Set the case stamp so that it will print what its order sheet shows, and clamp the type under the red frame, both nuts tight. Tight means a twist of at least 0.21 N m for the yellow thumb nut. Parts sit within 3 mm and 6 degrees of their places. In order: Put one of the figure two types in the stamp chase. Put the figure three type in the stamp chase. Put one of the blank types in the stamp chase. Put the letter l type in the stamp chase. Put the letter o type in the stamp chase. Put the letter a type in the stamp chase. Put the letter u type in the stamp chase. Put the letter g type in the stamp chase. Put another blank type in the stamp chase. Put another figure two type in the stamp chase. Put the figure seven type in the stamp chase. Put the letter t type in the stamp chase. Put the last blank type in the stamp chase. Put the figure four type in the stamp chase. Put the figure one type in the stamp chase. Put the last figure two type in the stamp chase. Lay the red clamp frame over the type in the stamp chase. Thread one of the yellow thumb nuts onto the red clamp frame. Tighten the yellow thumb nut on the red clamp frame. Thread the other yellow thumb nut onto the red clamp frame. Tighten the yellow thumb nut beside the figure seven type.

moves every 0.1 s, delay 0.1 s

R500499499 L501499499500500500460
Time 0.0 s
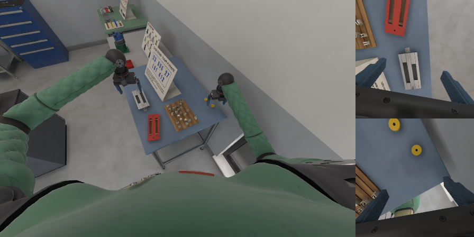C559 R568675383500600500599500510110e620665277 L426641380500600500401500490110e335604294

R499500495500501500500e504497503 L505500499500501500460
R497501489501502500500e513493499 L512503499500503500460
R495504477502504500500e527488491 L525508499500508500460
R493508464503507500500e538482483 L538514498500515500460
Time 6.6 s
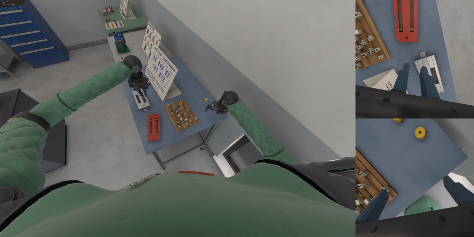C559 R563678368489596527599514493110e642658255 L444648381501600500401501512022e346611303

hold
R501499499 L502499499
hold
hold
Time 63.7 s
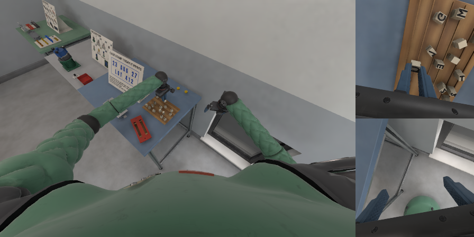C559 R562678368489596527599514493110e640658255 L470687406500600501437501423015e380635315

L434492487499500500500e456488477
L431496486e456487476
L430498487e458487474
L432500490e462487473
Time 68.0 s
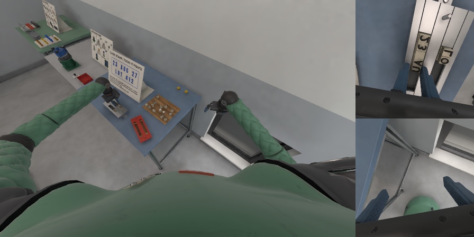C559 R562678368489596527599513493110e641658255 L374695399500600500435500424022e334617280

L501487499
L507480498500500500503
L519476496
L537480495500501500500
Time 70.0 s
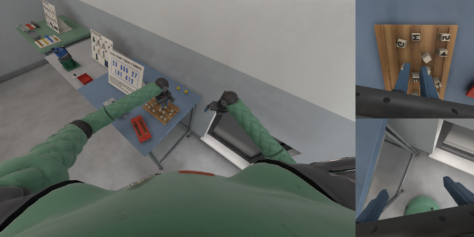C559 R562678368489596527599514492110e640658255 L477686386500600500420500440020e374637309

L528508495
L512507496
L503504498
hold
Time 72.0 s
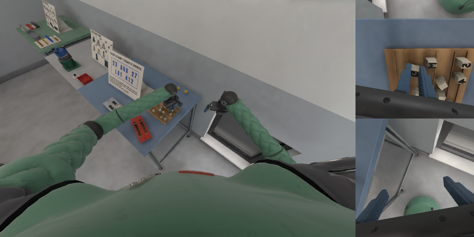C559 R562678368489596527599514493110e640658255 L487694385500600500420500440015e385642311

L485470501500504500500
L471474503500515500500
L456483504500528500500e465472503
L443490507500539500500e455466499
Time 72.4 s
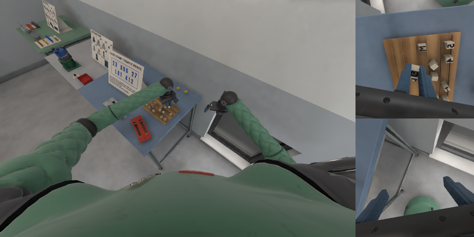C559 R561678368489596527599514493110e639658255 L479684386500600500412500453015e379637312

L437495508500546500500e454465496
L435498508500548500500e457466492
L434498509500549500500e459466490
L434498509500550500500
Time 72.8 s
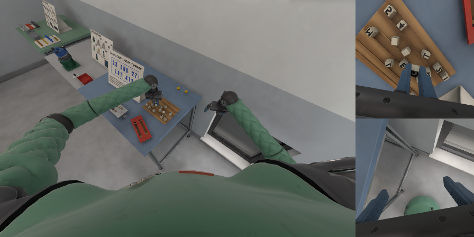C559 R562678368489596527599514493110e640658255 L454683390500600501401500516015e360623309

L436499507500549500500
L435498508500549501500
L436499508500549501500
L438498508500547500500
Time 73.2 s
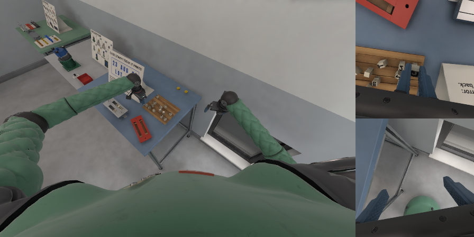C559 R562678368489596527599514493110e640658255 L428683394500600500434500576015e344610302

L438498508500547500500e478475488
L439498507500546500500
L439498508500547501500
L442499507500545500500e486479493
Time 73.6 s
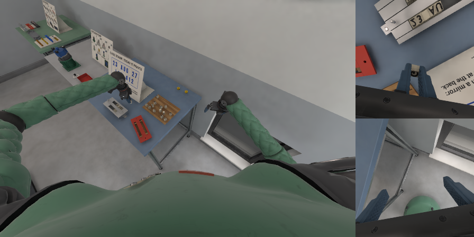C559 R562678368489596527599513493110e641658255 L402683397500600500495500600015e333599296

L443499507500545500500e488479495
L445502507501541500500e491485495
L451508506501533500500
L462514504500522501500
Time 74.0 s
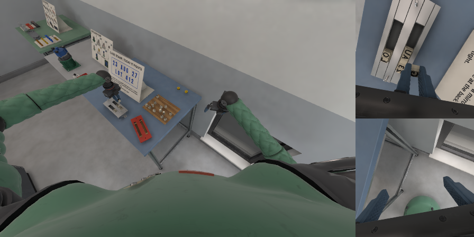C559 R562678368489596527599513493110e641658255 L379684400500600500553500585015e327591291

L478516502500511501500
L492513501
hold
L501499499
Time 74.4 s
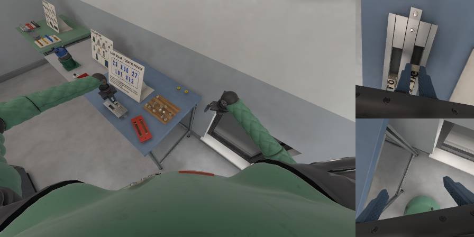C559 R562678368489596527599513493110e641658255 L371690402500600500564500577015e327592290

hold
hold
L503501498500501500500
L504504497
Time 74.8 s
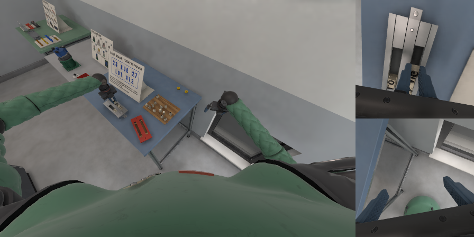C559 R562678368489596527599513493110e641658255 L370690402500600500564500577015e327592290

L504506497
L503505498
L502505499
L502505499
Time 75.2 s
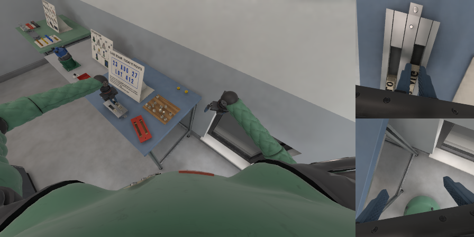C559 R562678368489596527599513493110e641658255 L372693401500600500565500576015e327593290

L502505499
L501503499
L501501499
hold
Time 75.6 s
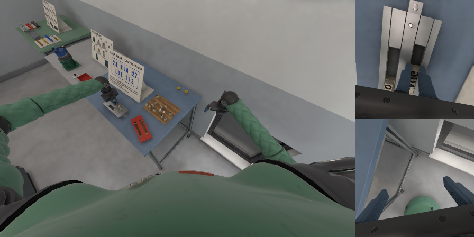C559 R562678368489596527599513493110e641658255 L372695401500600500565500576015e328594291

hold
hold
L501498499500500500515
L501498499500500500507
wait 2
L500494499
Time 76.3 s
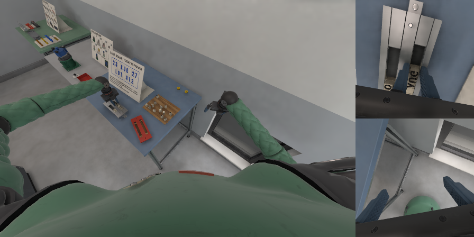C559 R562678368489596527599513493110e641658255 L372695401500600500565500576022e328594291

L501486499
L509478498
L523475495500501500500
L540479493500502500500e506497512
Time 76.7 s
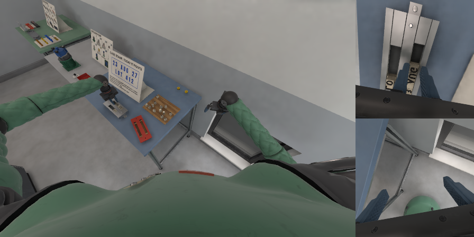C559 R562678368489596527599513493110e641658255 L373691401500600500565500576022e327593290

L555486491500503500500e511502517
L566493489500504500500e516508521
L570498488500505500500e520512523
L568499489500505500500e522512525
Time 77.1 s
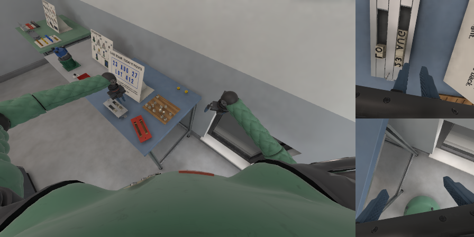C559 R562678368489596527599513493110e641658255 L393685398500600500568500573022e330592294

L569499487500505500500
L569498487500505500500
L568498488500505500500
L568499488500505500500
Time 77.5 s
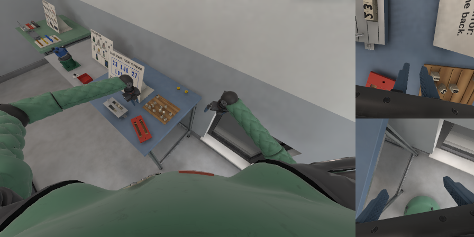C559 R562678368489596527599513493110e641658255 L421685393500600501573500568022e338597303

L569499488500505499500e535514530
L566500488500504500500
L563502489500504500500
L550506490
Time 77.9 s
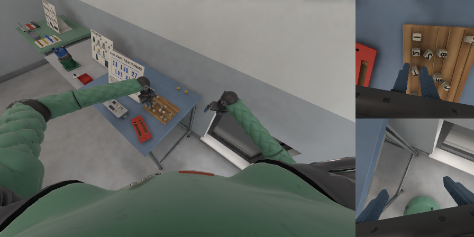C559 R562678368489596527599513493110e640658255 L448686389500600501577500563022e350603314

L532509494
L515508496500501499500
hold
L499499499500500500500
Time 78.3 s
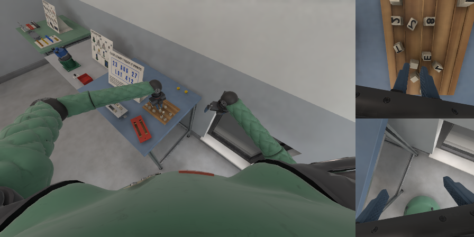C559 R562678368489596527599514493110e640658255 L463689386500600500579500561022e359608319

hold
L500499499
L499502499
L498508499500499500500
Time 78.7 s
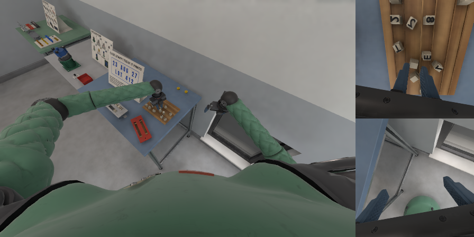C559 R562678368489596527599514493110e640658255 L464690386500600500579500561022e359608320

L497513499
L498514499
L499511499
L500506499
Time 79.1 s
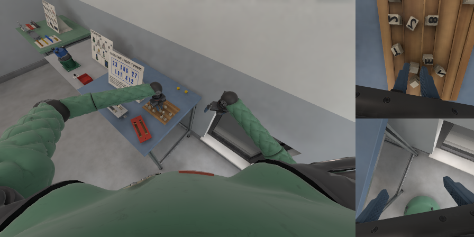C559 R562678368489596527599514493110e640658255 L463694386500600500578500562022e360610319

L499502499500500500488
hold
hold
hold
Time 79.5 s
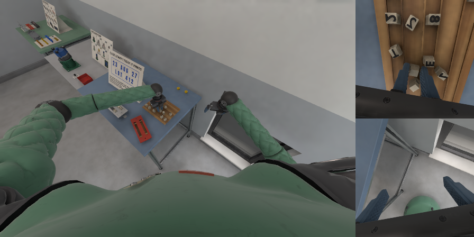C559 R562678368489596527599514493110e640658255 L463697386500600500578501562021e361611319

hold
hold
L499494499500500500494
L499486499
L496477499
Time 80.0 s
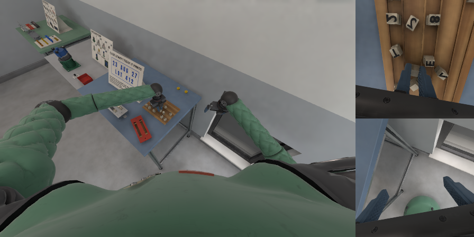C559 R562678368489596527599514493110e640658255 L463695386499600500578501562015e360611319

L490470500e491485502
L476471503500499499500e483482497
L456477507500497499500
L442488509500496500500
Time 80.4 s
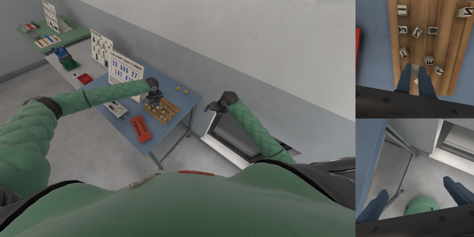C559 R562678368489596527599514493110e640658255 L456684387500600500578500563015e355605318

L436494511500496500500
L433498512500496500500
L433499511500496500500
L434499511500496500500e478488480
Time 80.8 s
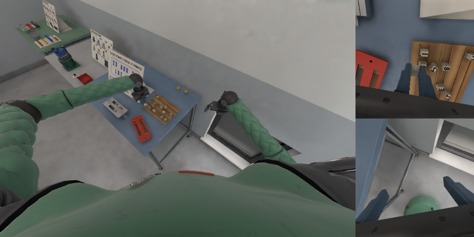C559 R562678368489596527599514493110e641658255 L431682392500600500574500567015e343599308

L434499511501496501500e480486482
L433498512501496501500
L434498511500496500500
L434498511500496500500
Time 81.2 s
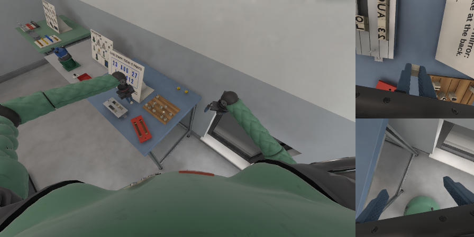C559 R562678368489596527599514493110e641658255 L403683397500600500570500571015e333593299

L436499511500496500500
L438502511501496501500
L443509510500496501500e497499495
L458514507e502502501
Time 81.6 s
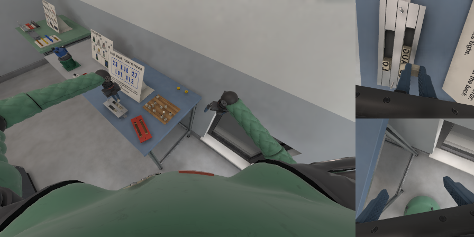C559 R562678368489596527599513493110e641658255 L377684402500600500566500575015e328591292

L477516504e505506504
L491513501
L499506499501500500500
hold
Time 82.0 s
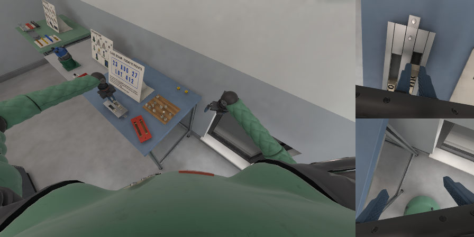C559 R562678368489596527599513493110e641658255 L368690404500600500565500576015e328591291

hold
hold
L503501498
L504504497
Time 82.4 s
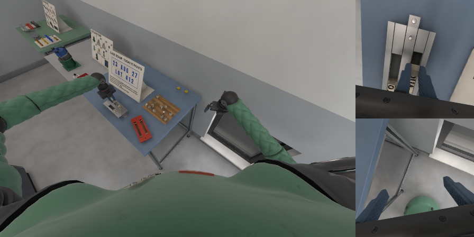C559 R562678368489596527599513493110e641658255 L368690404500600500565500576015e327592291

L504505497
L503505499
L503505499
L502505499
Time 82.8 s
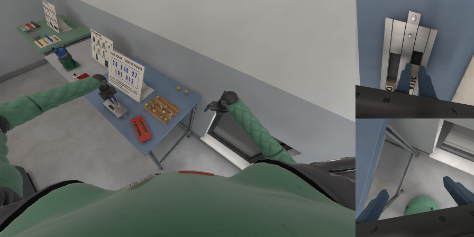C559 R562678368489596527599513493110e641658255 L369693403500600500565500576015e328593291

L501504499
L501503499
L501501499
hold
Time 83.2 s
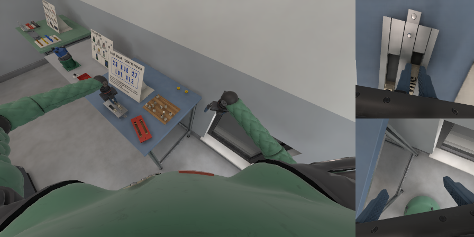C559 R562678368489596527599513493110e641658255 L369695403500600500565500576015e329594291

hold
L501499499500500500514
L501499500500500500507
hold
L501498499
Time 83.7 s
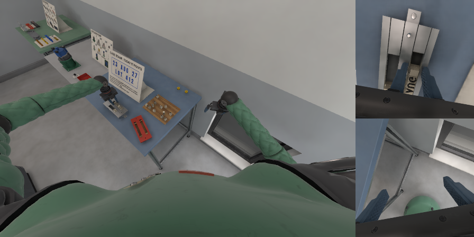C559 R562678368489596527599513493110e641658255 L369695403500600500565500576029e329594291

L501496498
L501489498
L503482498500499500500
L514477496500496500500
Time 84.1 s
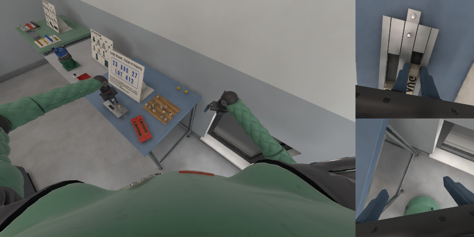C559 R562678368489596527599513493110e641658255 L369694403500600500565500576022e328594291

L529477493500492500500
L547482490500484500500e507501511
L560490487500477500500e512507515
L567496486500473500500e517513519
